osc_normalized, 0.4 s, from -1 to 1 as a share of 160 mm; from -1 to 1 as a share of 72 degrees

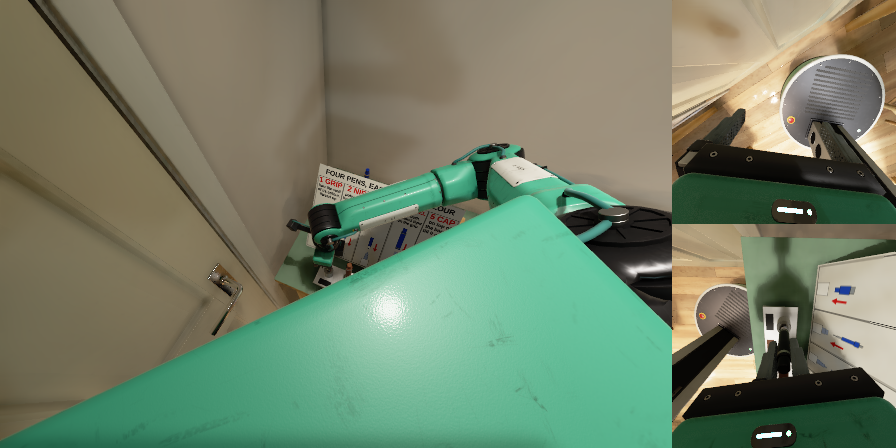R 396 -141 935, 0 0 -100, 79 -61 1, 17. L 130 289 706, 0 0 -100, 0 -100 0, 110. Base. Head -26 60. Camera 112 -29 1673, 45 -22 -87, -43 -90 0

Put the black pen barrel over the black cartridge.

[0.000, 0.004, -0.037, 0.000, 0.000, 0.000, 1.00, 0.000, 0.000, 0.000, 0.000, 0.000, 0.000, -1.00, 0.000, 0.000, 0.000, 0.000, 0.000]
